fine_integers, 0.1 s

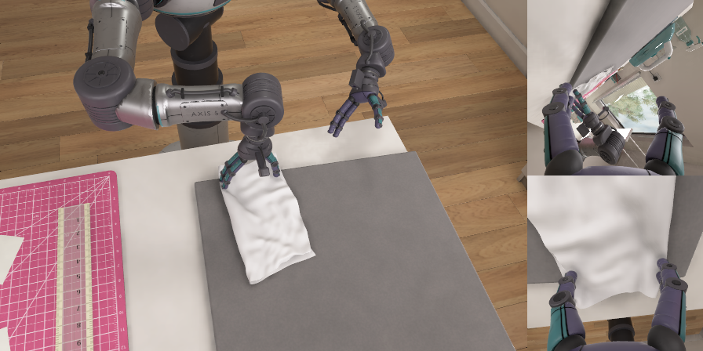R 351 -298 878, -3 -11 -99, -66 -74 10, 83, tips 0 -47 97, 8 48 97, -8 49 96. L 466 -133 921, 23 -93 -29, 74 -3 67, 83, tips 0 50 95, 8 -49 96, -8 -49 96. Camera 583 -679 1510, -28 51 -82, 85 52 3
35100,-29751,87781,28297,-10717,243,8320,0,-4743,9682,760,4810,9685,-760,4896,9620,46572,-13259,92102,16388,9313,-3727,8320,0,5013,9539,760,-4937,9648,-760,-4937,9648

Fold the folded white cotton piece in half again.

35318,-29495,87796,28010,-10578,-52,8320,0,-4909,9632,760,4803,9694,-760,4816,9716,46593,-13257,92090,16388,9316,-3730,8320,0,5005,9544,760,-4929,9654,-760,-4929,9654
